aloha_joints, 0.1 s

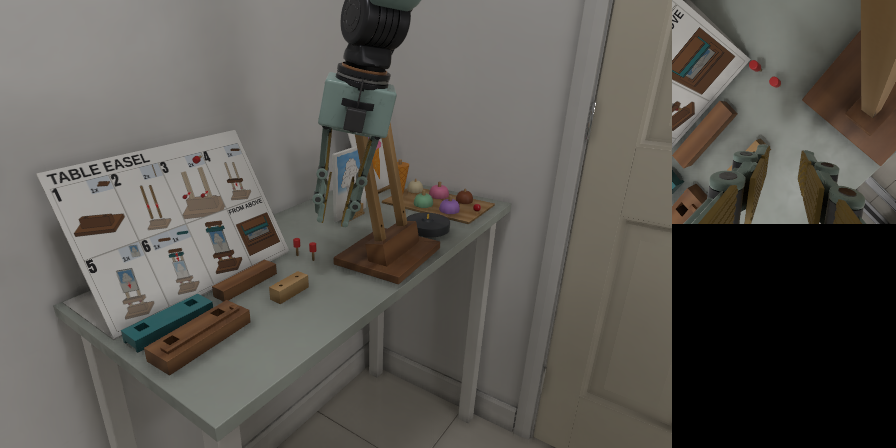R joints 13 31 108 14 31 30, 794 -130 159, 20 8 -98, -79 -58 -21, 34. Torso joints 56. Camera 254 526 486, 59 -71 -39, -78 -63 -2
[0.223, 0.543, 1.889, 0.245, 0.546, 0.519, 0.19, 0.056]

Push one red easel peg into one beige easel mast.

[0.192, 0.573, 1.837, 0.119, 0.566, 0.776, 0.20, 0.056]
